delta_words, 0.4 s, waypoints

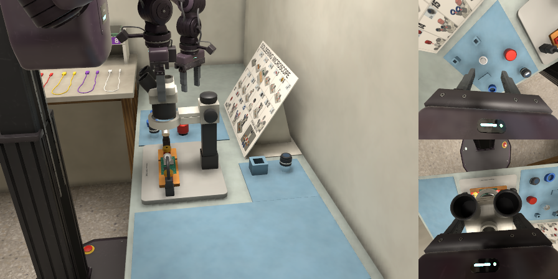R -132 386 962, 0 100 0, -13 0 99, 96. L -70 502 1285, 0 100 0, -61 0 -80, 60. Base. Camera 655, 0 49 87, 100 1 0

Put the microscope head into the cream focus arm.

R down 2 tipaway 0 close 21 L right 0 B500500500
